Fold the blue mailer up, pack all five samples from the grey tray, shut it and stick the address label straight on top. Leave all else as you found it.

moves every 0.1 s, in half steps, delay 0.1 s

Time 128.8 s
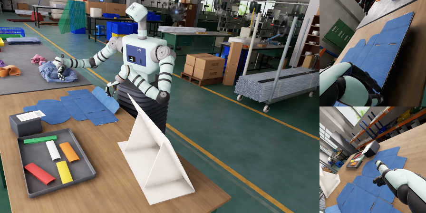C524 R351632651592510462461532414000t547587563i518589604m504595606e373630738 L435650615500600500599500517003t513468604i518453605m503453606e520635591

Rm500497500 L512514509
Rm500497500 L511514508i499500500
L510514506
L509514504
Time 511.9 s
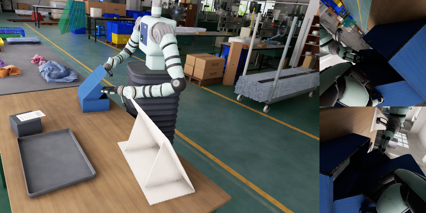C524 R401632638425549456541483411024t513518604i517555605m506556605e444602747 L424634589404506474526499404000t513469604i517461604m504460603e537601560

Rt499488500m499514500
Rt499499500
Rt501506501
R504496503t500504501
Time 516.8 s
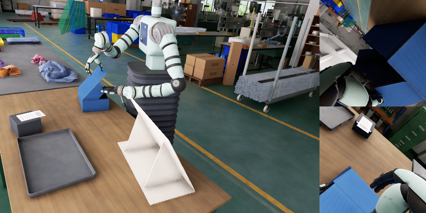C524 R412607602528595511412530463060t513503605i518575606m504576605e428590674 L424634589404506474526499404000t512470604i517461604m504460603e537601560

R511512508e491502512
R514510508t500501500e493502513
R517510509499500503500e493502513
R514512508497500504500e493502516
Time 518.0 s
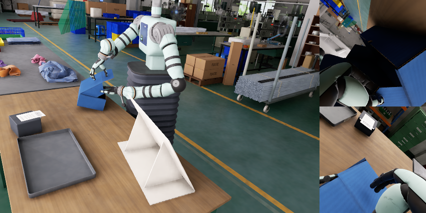C524 R418616605524597510411525462063t513500604i518575606m504576605e422589681 L424634589404505474526499404000t512471604i517462604m504461601e537602560

hold
Rt497494500i500507500m499507500
R500500504497500504500t496483497i501513498m500518498
Rt496482496i502521494m500521497
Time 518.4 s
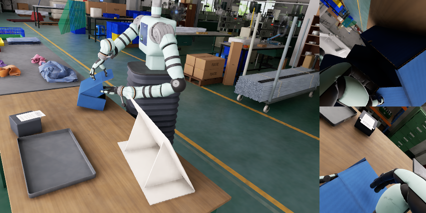C524 R418616605524597510411526463063t513501604i518577606m504577605e422589681 L424634589404505474526499404000t512470604i517462604m504461601e537602560

Rt496481493i502520493m500521495 Lt505465481m501510494
Rt497483491i502519491m500517495
Rt498487492i502516490m500513496
R503498501500500500500m500510497
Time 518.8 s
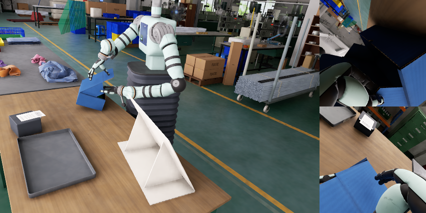C524 R418616605523597509411524462080t509481599i520601599m504602601e422590681 L424634589404505474526499404000t512471604i517462604m504461601e537602560

Rt500495496i501508494m500508497
Rt501500500i500505496m500507497
Rt501506504m500506497
Rt501508506
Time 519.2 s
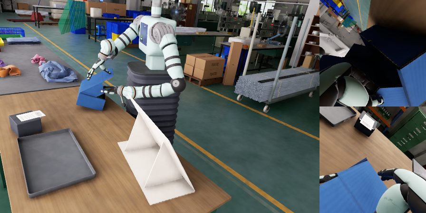C524 R418616605523597509411524462080t508472594i521610592m504613597e422590681 L424634589404505474526499404000t512471604i517462604m504461602e537602560

Rt499514507
Rt495518506
Rt493516504
hold
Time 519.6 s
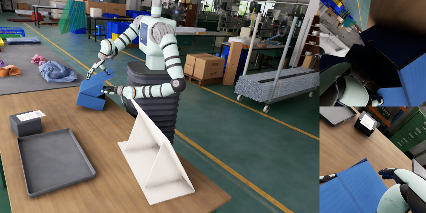C524 R418616605523597509411525462080t507484600i521612591m504617596e422590681 L424634589404505474526499404000t512471604i517462604m504461602e537602560

R502500503501500497500t499503501e494494501 Lt506465480i497524484m501509494
R502504503502500492500t502501500e489488501
R502506503502500487500t503501500e488488502
R504506503501500486500t503505501e488488502
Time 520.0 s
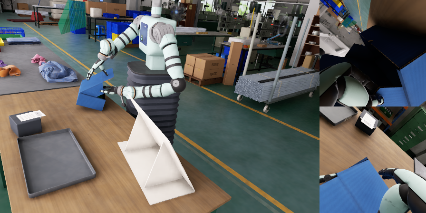C524 R418617605526596510411528463080t502492602i521612591m504617595e421588681 L424634589404505474526499404000t512471604i517462604m504461601e537602560

R504506503503500485500t505504502e489490501
R504508503503500485500t507502502e490490499
R504508503503500485500e491490500
R501506502503500485500e492488498
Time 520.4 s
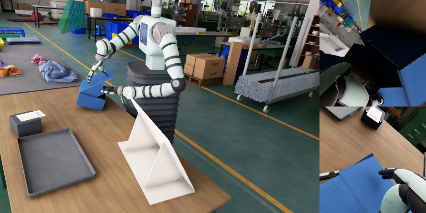C524 R419618605538592513416540463080t504492602i521612591m504617595e418586681 L424634589404505474526499404000t513471604i517462604m504461601e537602560

R497506499502498487500e496492497
R496508500502494492500 Lm501508496
R494506501502492495500
R495506498502494495500m500500501
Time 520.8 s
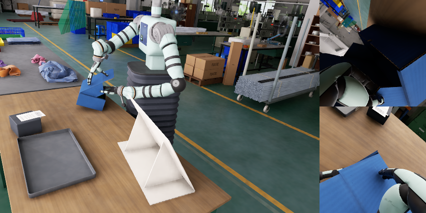C524 R418620605546587516421549463080t507490602i521612591m503617595e417583680 L424634589404505474526499404000t513471604i517462604m504461601e537602560

R495508498502494495500
R496510500501492497500t502505502
R497510502501492497500m501498502
R498512501501494497500
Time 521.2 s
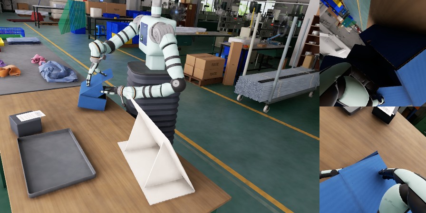C524 R416621604549585521426553459080t507488601i521612591m503618596e417583679 L424634589404505474526499404000t513471604i517462604m503461602e537602560

R498514501501494497500
R499514503499494498500
R501510502497494499500
R502508503
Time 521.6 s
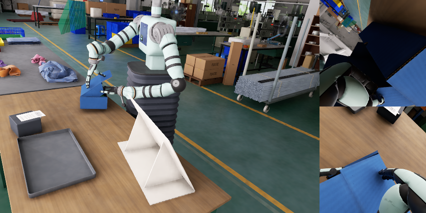C524 R415623604550583524429555456080t506487600i521612591m503617597e418583678 L424634589404505474526499404000t513471604i517462604m503461602e537602560

hold
hold
R499500503502502499500
R497492502503504498500
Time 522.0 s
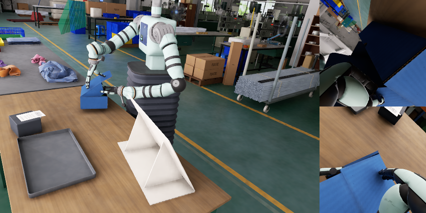C524 R415624604550583524430555455080t507486600i521612591m503617597e418583678 L424634589404505474526499404000t513471604i517462604m503461602e537602560

R493486499503506496500
R490482494503508496500m499501498
R490480490504510495500
R493482488503510494500t497502501e494472478
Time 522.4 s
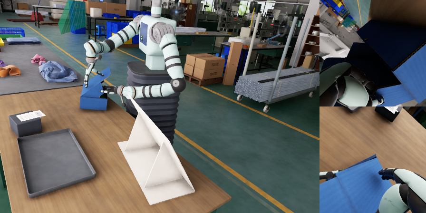C524 R413621602554581524430559460080t508491602i521612591m504616597e417580676 L424634589404505474526499404000t513471604i517462604m503461602e537602560

R497488483504510495500t494499499e496470477
R503492480504510495500e500472472
R504496479503510494500e504476470
R504498479504510495500e507476468
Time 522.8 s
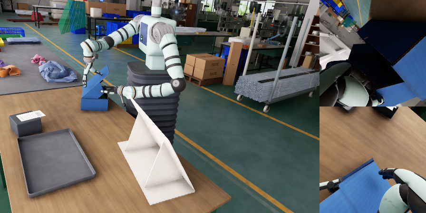C524 R412619598560577523430564468080t503492602i521612591m503617595e416574670 L424634589404505474526499404000t513471604i517462604m503461603e537601560

R506498478504510495500m500500501e511474466
R506496478503510494500t500499500e515474466
R508496477503510494500e520472461
R506498478504510495500e521472460 Lt504465480m502509493
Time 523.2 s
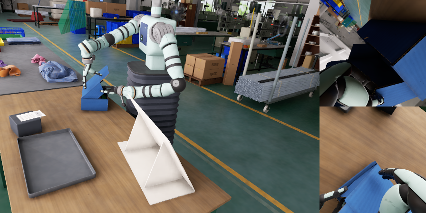C524 R413619592566573521432569476080t503491602i521612591m503618596e419568663 L424634589404505474526499404000t513471604i517462604m503461603e537601560

R505498484503508498500e519476469
R503496489502506499500e513482479
hold
hold
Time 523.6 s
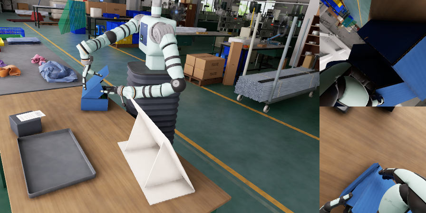C524 R414619588568570519432571482080t503491602i521612591m503617596e423563656 L424634589404505474526500404000t512471604i517462604m503461602e537601560

hold
hold
Rt501497499
Rt504490497i499499500m500498499
Rt508483492i498499499m500497497
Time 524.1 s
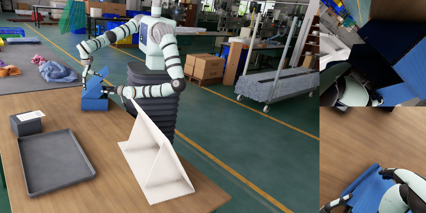C524 R414619588568571519432571481080t503490602i521612591m503617596e423563656 L424634589404506474526499404000t512471604i517462604m503461602e537602560

Rt507482489m500494495
Ri498500499m500498495
Rt503493493i499500499m500498497
hold
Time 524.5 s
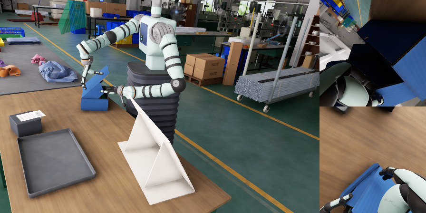C524 R414619588568571519432571481080t511472593i519610590m503612592e423563656 L424634589404506474526499404000t512471604i517462604m503461602e537602560

hold
R505500504499500498500t501499499m500499500
R507502508501500497500
R508502509501502497500e497498502
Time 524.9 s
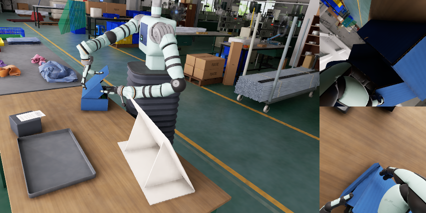C524 R415619588569570519433571481080t513469589i518610590m503611591e423563656 L424634589404506474526499404000t512471604i517462604m503461602e537602560

R508504509500502496500e495496503
R508506509502502495500e497498502
R509506509502502495500e498502501
R508504507e496502505
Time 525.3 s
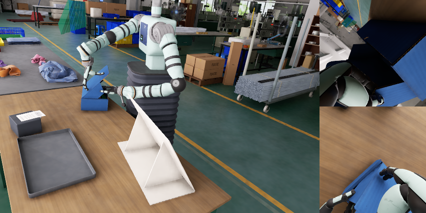C524 R416621590571567519435574483080t513469589i518610590m503610591e422563657 L424634589404506474526499404000t512471604i517462604m503461602e537601560

R508502507e494500506
R511502508499502503500e490502510
R511502508498502508500e485502515
R513504507497500511500e485500515
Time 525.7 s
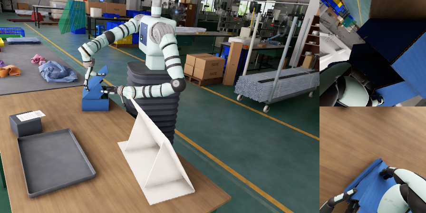C524 R418622591571569517434573483080t513469589i518610590m504613590e420563659 L424634589404506474526500404000t512471604i517462604m503461602e537602560

R513504507498500513500m500497501e486498512
R510504506496500514500e488496511
R509506504496500514500e490496510
R509508504496500514500m500497502e492494507
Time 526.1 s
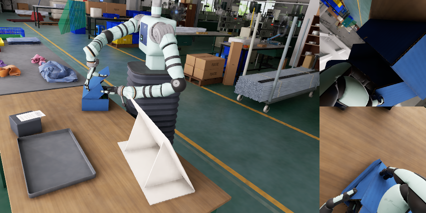C524 R419623591563576516426565481080t514468588i518610590m503611590e416563662 L424634589404506474526499404000t513471604i517462604m503461602e537601560

R507512505496500514500e491494505 Lm501508495
R506512503496500514500t499501501e495492503
R506514503495498512500t498501501m500498502e497494502
R506510503496498509500e497492499
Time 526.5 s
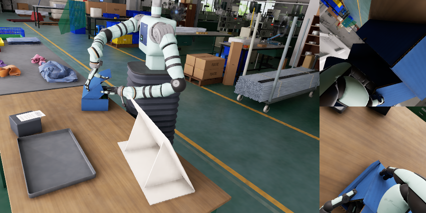C524 R420626591555582513420557480080t514468588i518610590m503610590e414560664 L424634589404506474526499404000t513471604i517462604m504461602e537602560

R506510506499500507500e499494498
Re501500497
hold
R504504503498500501500t497501501
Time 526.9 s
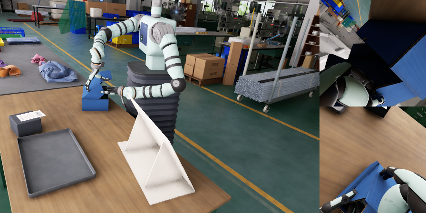C524 R420627591552585513418553479080t514468588i518610590m504611591e414558664 L424635589404506474526499404000t513470604i517462604m504461602e537602560

hold
hold
Rm499499502
hold
R505504504499500503500t498501502 L498492501497500504500
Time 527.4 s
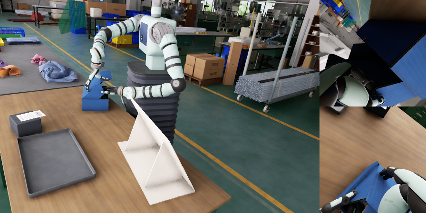C524 R420627591551585512418553479080t513469588i518610590m504611591e414559664 L424634589404506474526499404000t513470604i517462604m504461602e537602560

R506504503498500505500 L498492501497500506500
R507506505498500508500 L498492501499500510500
R506506506497500511500 L498492501497500511500
R505508504497502511500m500498501 L497492502495500512500
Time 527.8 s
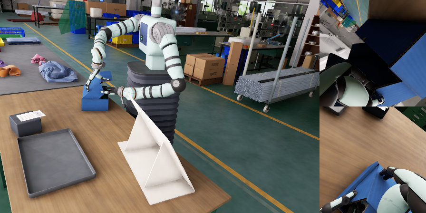C524 R420627591548587512416550479080t513469590i518610590m503611591e413558664 L424634589404502474526500404000t513470604i517462604m504461602e537602561

R502512503497500511500t497501500m500498501 L497494502498500513500
R501512502497498511500t497501500 L497494499498500513500
R503512501496500509500 L498492501497500511500
R501514502498500508500t497501500 L498492501495500512500
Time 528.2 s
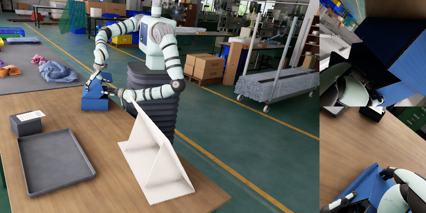C524 R420629591541590510412543479080t513469589i518610590m503610591e413558664 L424635589404494474526500404000t513470604i518462604m504460602e537604564

R500514504499500510500m501499501 L498492501495500512500
R500510504498500508500 L498492501496500509500e494500497
R499508503498500505500 L498490501499500507500
Rm501499500
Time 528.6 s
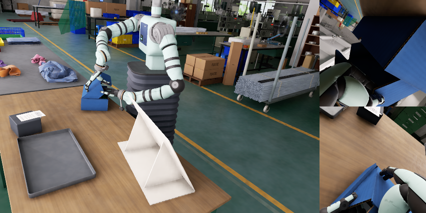C524 R419630591536593508410537479080t512469589i518610590m503610591e414558663 L424635589404486474526500404000t514470604i518462604m504460602e536605565

Rt499500500
L500492500498500501500
hold
Rm500500501
R501504502497498504500
R499504503497500506500
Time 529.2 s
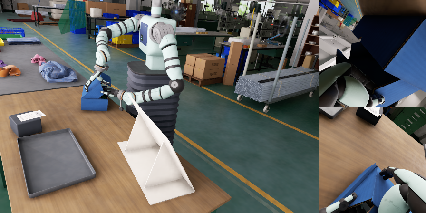C524 R419631591536593508409537479080t512469589i518610590m504610591e414558663 L424634589405485474526500403000t514470604i518462604m504460602e536605564

R495502503498500508500t499500500
R494500501499500510500
R493500499497500511500m500500499
R493500499496500514500 Lt502465479m500508495
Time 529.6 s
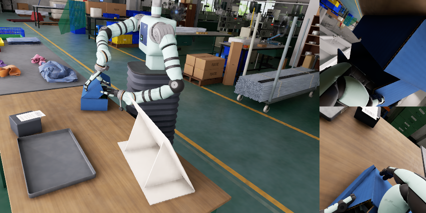C524 R418630591532595507408532478080t512469589i518610590m504610592e414557663 L424634589405485474526500403000t514470604i518462604m504460602e535605564

R491502500496500514500m500501499 L502494503
R494502501496500514500
R497502502498500513500t500501501
R497502502499500510500t501501501e505510497
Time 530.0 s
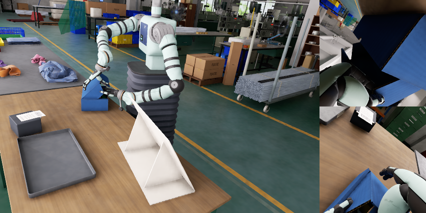C524 R417630590524597504406524478080t512469589i518610590m504611591e414557663 L424634589405485474526500404000t514470604i518462604m504460603e535605564

R498504501
hold
hold
R502494503t501500500
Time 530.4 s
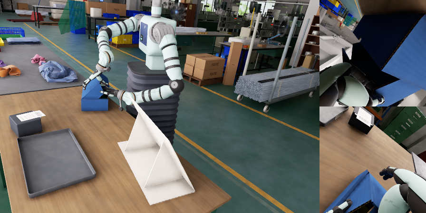C524 R416630590521598504405521477080t512469589i518610590m504611591e414557663 L424634589405485474526500404000t514470604i518462604m504460603e535605564

R507486505
R513476507
R514468508t501500500
R515468510
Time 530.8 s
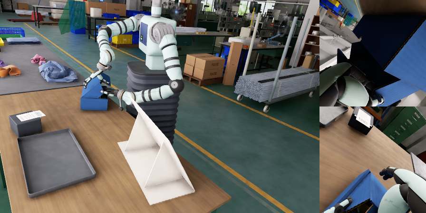C524 R418627591520598504405521477080t513469589i518610590m504611591e413555663 L424634589405485474526500403000t513470604i518462604m504460603e535605564

R514466513
R515466515
R513466515t499500500
R512472514
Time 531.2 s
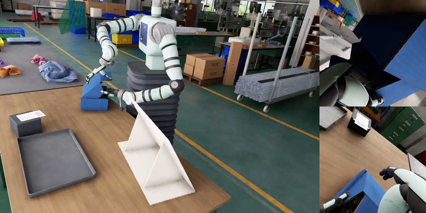C524 R421620593520598504405520477080t514469589i518610590m504611591e411551664 L424634589405485474526500403000t513470604i517462604m504460603e536604564

R509482509
R506490506
R502494503
hold
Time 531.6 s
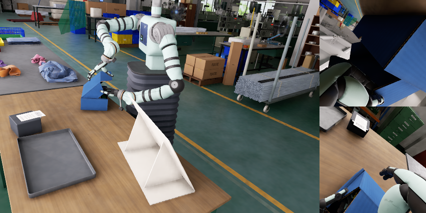C524 R423617595520598504405520477080t513469589i518610590m504611591e409548665 L424634589405485474526500403000t513470604i517462604m504460603e536604564

hold
R501494506t500503503i500497503m500497503
R499492510t500508507i500491507m500491507
R495488512t500512509i500487509m500488509
